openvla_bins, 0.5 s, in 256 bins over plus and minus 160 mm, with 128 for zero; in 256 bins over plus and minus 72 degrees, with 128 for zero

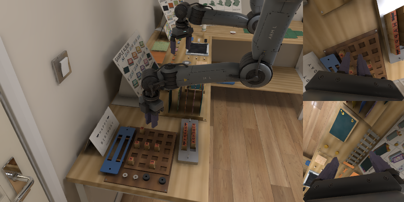R 161 -286 1296, 2 81 59, -83 34 -44, 94. L 1 91 997, 2 81 58, 71 40 -58, 24. Base. Camera 735, -2 -81 -58

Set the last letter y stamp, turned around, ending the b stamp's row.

128 128 128 128 128 128 255 110 123 136 128 99 107 65 128 128 128
